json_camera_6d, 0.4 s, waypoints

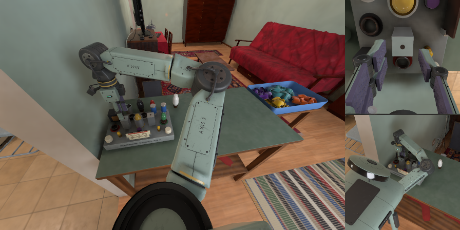R -241 -14 541, 0 70 72, 19 70 -69, 45. Base. Camera 530, 0 -70 -71
{"arm": {"position": [-0.241, -0.014, 0.541], "rotation": [0.983, -0.132, 0.130, 0.185, 0.704, -0.685], "gripper": 0.045}, "base": [0.000, 0.000, 0.000]}

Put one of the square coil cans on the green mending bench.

{"arm": {"position": [-0.239, 0.023, 0.580], "rotation": [0.982, -0.131, 0.133, 0.187, 0.702, -0.687], "gripper": 0.045}, "base": [0.000, 0.000, 0.000]}
